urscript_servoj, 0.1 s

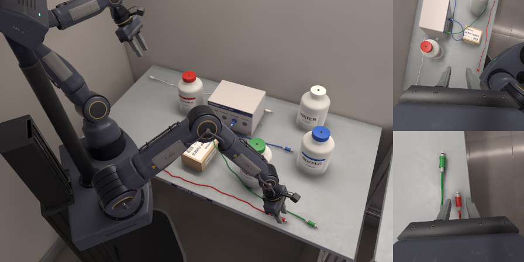R joints -9 68 -44 78 15 23 33, 593 -368 32, 21 -27 -94, -79 -62 0, 36. L joints 18 -20 4 102 0 81 -60, 314 305 455, 26 -25 -93, -68 -73 0, 36. Torso joints 590. Base. Camera 143 -836 1176, 21 65 -73, 92 -38 -7
servoj([-0.1631, 1.1920, -0.7635, 1.3593, 0.2603, 0.4098, 0.5820]) # right
rq_move(172) # right
servoj([0.3194, -0.3409, 0.0785, 1.7849, 0.0065, 1.4153, -1.0418]) # left
rq_move(172) # left
set_torso([0.590])
set_base([0.000, 0.000, 0.0000])

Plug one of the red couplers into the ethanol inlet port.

servoj([-0.1501, 1.2179, -0.7536, 1.3487, 0.2639, 0.3915, 0.5832]) # right
set_base([0.000, 0.000, 0.0001])
